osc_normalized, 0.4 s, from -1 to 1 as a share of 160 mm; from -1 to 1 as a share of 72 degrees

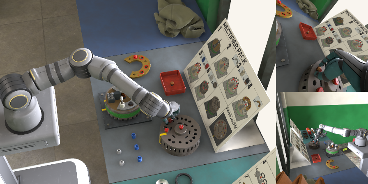R 594 -146 68, 0 0 -100, 88 48 0, 11, tips 13 23 104, 13 56 106, 6 37 62. Base. Camera 315 -1001 1279, 12 64 -76, 98 -21 -2

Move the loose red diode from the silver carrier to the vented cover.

[0.003, -0.037, 0.001, 0.012, -0.021, -0.045, 0.72, 0.000, 0.000, 0.000, -0.005, 0.003, -0.007, 0.000, -0.004, 0.006, 0.000, 0.000, 0.000]
